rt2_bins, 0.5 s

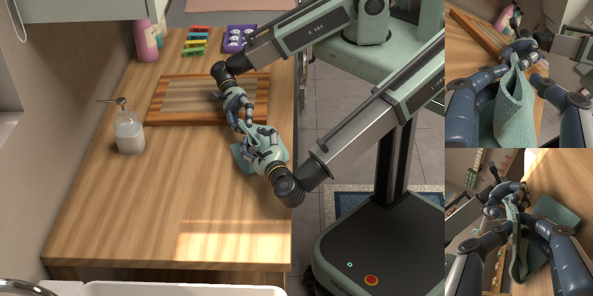R 491 -235 70, 40 90 -18, 45 -36 -82, 4, tips 0 -13 147, 12 7 147, -12 9 148. L 515 -168 80, -36 -93 -1, -76 28 58, 26, tips 0 22 145, 12 -21 147, -12 -21 147. Camera 1302 800 1051, -45 -64 -62, -77 63 -9

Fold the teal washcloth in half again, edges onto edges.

0 128 128 128 128 128 128 255 128 128 128 128 128 128 128 128 128 129 146 128 154 164 146 202 128 128 128 128 128 128 128 128 128
